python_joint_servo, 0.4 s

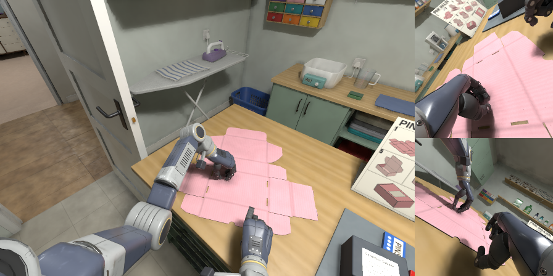R joints -11 -19 -32 107 -80 -43 75, 419 -34 897, 64 0 -77, 77 0 64, 24, tips 16 20 106, 17 74 107, 6 44 74, -10 40 66, -21 39 59. L joints 0 49 -5 47 39 -84 -71, 606 77 871, 0 0 -100, -26 97 0, 12, tips 15 -34 125, 21 -60 125, 4 -61 126, -12 -61 122, -28 -63 109. Torso joints 619. Base. Head 14 40. Camera 115 21 1489, 74 18 -65, 24 -97 0
right.servo_j([-0.195, -0.337, -0.550, 1.871, -1.398, -0.754, 1.307])
right.gripper.move(0.024)
right.move_thumb(0.016, 0.020, 0.106)
right.move_index(0.017, 0.074, 0.107)
right.move_middle(0.006, 0.044, 0.074)
right.move_ring(-0.010, 0.040, 0.066)
right.move_little(-0.021, 0.039, 0.059)
left.servo_j([-0.002, 0.856, -0.090, 0.826, 0.675, -1.463, -1.244])
left.gripper.move(0.012)
left.move_thumb(0.015, -0.034, 0.125)
left.move_index(0.021, -0.060, 0.125)
left.move_middle(0.004, -0.061, 0.126)
left.move_ring(-0.012, -0.061, 0.122)
left.move_little(-0.028, -0.063, 0.109)
torso.move(0.619)
base.move(0.000, 0.000, 0.000)
head.move(0.244, 0.702)

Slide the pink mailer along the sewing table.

right.servo_j([-0.194, -0.336, -0.550, 1.870, -1.396, -0.754, 1.306])
right.move_ring(-0.010, 0.040, 0.067)
left.servo_j([-0.002, 0.853, -0.089, 0.808, 0.676, -1.448, -1.257])
left.move_thumb(0.015, -0.033, 0.125)
left.move_index(0.021, -0.061, 0.125)
left.move_middle(0.004, -0.060, 0.125)
left.move_little(-0.028, -0.063, 0.110)
